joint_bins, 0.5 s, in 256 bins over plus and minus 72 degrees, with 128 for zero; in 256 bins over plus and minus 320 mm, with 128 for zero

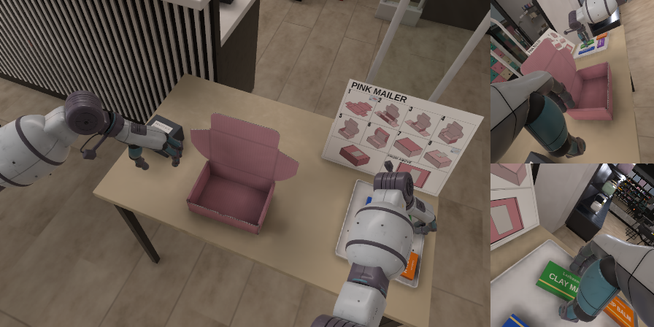R joints 71 24 -27 40 -2 -83 80, 901 -548 25, 1 -3 -100, 17 -99 3, 69, tips 21 13 153, 30 103 155, 6 103 155. L joints 59 49 -37 105 78 -70 -18, 691 203 200, 5 -7 -100, -55 83 -9, 66, tips 21 -15 153, 30 -101 154, 6 -101 155. Torso joints 529. Base. Camera 290 -219 993, 52 20 -83, 40 -92 3

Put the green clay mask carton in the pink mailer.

128 128 128 128 128 128 128 103 128 133 128 128 124 128 128 125 128 128 128 128 128 128 128 128 142 128 128 128 128 128 128 128 128 128 128 128 128 128
